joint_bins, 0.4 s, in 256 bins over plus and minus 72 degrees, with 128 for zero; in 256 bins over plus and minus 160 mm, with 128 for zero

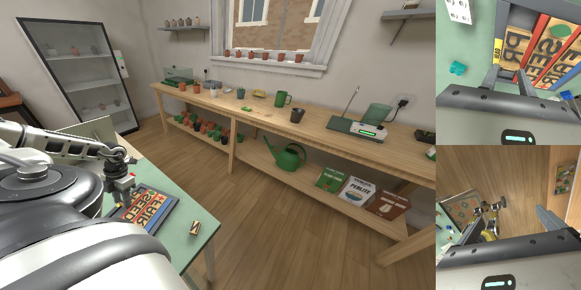R joints -3 115 31 113 -56 103 -146, 312 -345 1241, 0 0 -100, 0 -100 0, 110. L joints 64 111 -108 104 -88 61 7, 118 542 873, -25 -8 -97, 30 -96 0, 41. Torso joints 486. Base. Head 40 36. Camera 107 56 1375, 62 52 -59, 64 -77 0

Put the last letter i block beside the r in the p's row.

128 128 128 128 128 128 128 255 128 126 128 127 128 127 129 72 128 128 128 128 128 128
